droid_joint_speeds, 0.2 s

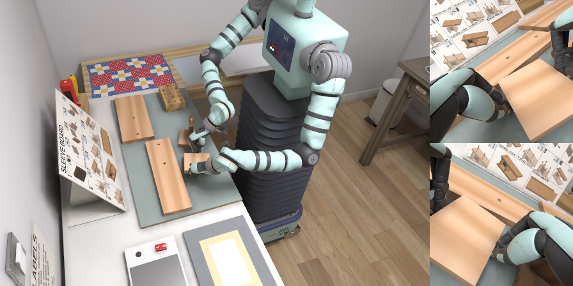R joints 59 3 -78 76 46 -97 142, 440 114 900, 7 22 -97, 95 -31 0, 0, tips 12 35 104, 14 42 105, 5 38 52. L joints 14 24 -5 93 73 -79 21, 469 214 901, -12 -38 -92, -96 29 0, 0, tips 9 -37 104, 14 -42 105, 5 -37 56. Torso joints 368. Base. Camera 746 980 1867, -29 -65 -70, -93 36 5

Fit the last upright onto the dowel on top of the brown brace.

[0.02, 0.02, 0.09, 0.11, 0.08, -0.15, 0.01, 1.00, 0.000, 0.000, 0.000, 0.000, 0.000, 0.000, 0.000, 0.000, 0.000, 0.03, 0.06, 0.00, 0.13, 0.06, -0.11, 0.16, 1.00, -0.003, 0.025, 0.010, -0.003, -0.025, 0.007, 0.000, -0.006, -0.007, 0.000, 0.000, 0.000, 0.00]
